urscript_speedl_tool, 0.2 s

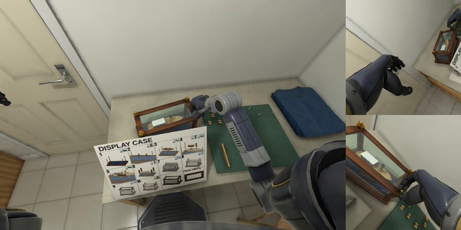R 112 596 400, 0 100 0, -47 0 88, 6, tips 14 36 123, 23 57 124, 6 57 123, -9 40 58, -21 40 53. L -458 318 211, 8 98 19, -36 21 -91, 66, tips 15 -6 125, 21 -87 125, 4 -87 125, -12 -88 122, -27 -89 109. Base. Head -9 56. Camera 1577, 0 83 55, 100 0 0

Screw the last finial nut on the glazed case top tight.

speedl(in_tool([0.000, 0.000, 0.000, 0.03, 0.01, 1.94]), a=5) # right
rq_move(255) # right
set_thumb([0.000, 0.000, 0.000]) # right
set_index([0.000, 0.000, 0.000]) # right
set_middle([0.000, 0.000, 0.000]) # right
set_ring([-0.005, 0.005, -0.002]) # right
set_little([0.000, 0.001, -0.005]) # right
speedl(in_tool([0.001, 0.001, -0.001, 0.00, 0.00, 0.00]), a=5) # left
rq_move(80) # left
set_thumb([0.000, 0.000, 0.000]) # left
set_index([0.000, 0.000, 0.000]) # left
set_middle([0.000, 0.000, 0.000]) # left
set_ring([0.000, 0.000, 0.000]) # left
set_little([0.000, 0.000, 0.000]) # left
set_base([0.000, 0.000, 0.00])
set_head([0.00, 0.00])
